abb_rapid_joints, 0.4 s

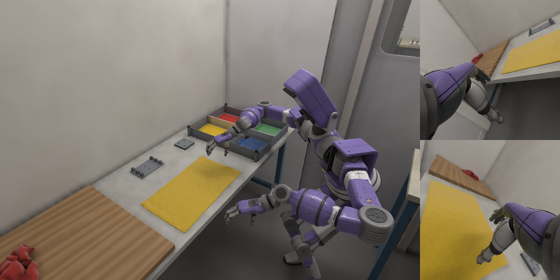R joints 96 70 -63 125 42 -60 55, 554 -226 928, 29 4 -96, 95 14 29, 90, tips 15 -6 124, 22 99 125, 4 99 125, -13 100 122. L joints 121 77 -94 126 42 -49 59, 542 252 919, 30 -5 -95, -94 15 -30, 89, tips 15 5 125, 21 -99 125, 4 -99 125, -13 -99 122. Torso joints 337. Base. Camera 749 966 1760, -11 -84 -52, -99 14 -2
T_ROB_R: MoveAbsJ [96.2,69.5,-63.3,125.5,42.1,-60.0,54.6], vmax, fine, tool0;
T_ROB_R: g_MoveTo 90.0;
T_ROB_R: Set_thumb [14.6,-6.0,124.4];
T_ROB_R: Set_index [21.5,98.9,125.4];
T_ROB_R: Set_middle [4.0,99.1,125.5];
T_ROB_R: Set_ring [-13.0,99.8,121.8];
T_ROB_L: MoveAbsJ [121.1,77.2,-94.0,126.3,41.9,-48.6,59.5], vmax, fine, tool0;
T_ROB_L: g_MoveTo 89.5;
T_ROB_L: Set_thumb [14.8,5.4,124.5];
T_ROB_L: Set_index [21.1,-99.0,125.4];
T_ROB_L: Set_middle [4.1,-99.2,125.3];
T_ROB_L: Set_ring [-13.0,-99.1,122.0];
Set_torso [336.8];
Set_base [0.0,0.0,0.0];

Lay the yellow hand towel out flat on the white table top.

T_ROB_R: g_MoveTo 90.1;
T_ROB_R: Set_thumb [14.7,-6.0,124.4];
T_ROB_R: Set_index [21.5,98.5,125.4];
T_ROB_R: Set_middle [4.0,99.3,125.5];
T_ROB_R: Set_ring [-12.9,100.0,121.8];
T_ROB_L: g_MoveTo 89.7;
T_ROB_L: Set_thumb [14.8,6.2,124.5];
T_ROB_L: Set_index [21.1,-99.7,125.4];
T_ROB_L: Set_middle [4.1,-99.4,125.3];
T_ROB_L: Set_ring [-13.0,-99.3,122.0];
Set_base [5.1,38.4,-3.9];
